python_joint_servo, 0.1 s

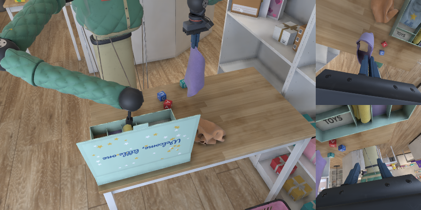R joints 83 38 -99 91 -53 101 62, 685 -147 240, -76 11 -64, -16 -99 1, 50. L joints 90 60 -89 130 90 -90 67, 595 239 356, 0 0 -100, -5 -100 0, 5. Torso joints 836. Base. Camera 1492 -335 962, -67 28 -68, 42 91 -4
right.servo_j([1.444, 0.656, -1.730, 1.580, -0.919, 1.757, 1.082])
right.gripper.move(0.050)
left.servo_j([1.566, 1.048, -1.555, 2.261, 1.564, -1.576, 1.163])
left.gripper.move(0.005)
torso.move(0.836)
base.move(0.000, 0.000, 0.000)

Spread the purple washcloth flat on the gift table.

left.servo_j([1.590, 1.025, -1.528, 2.267, 1.606, -1.606, 1.193])
left.gripper.move(0.000)
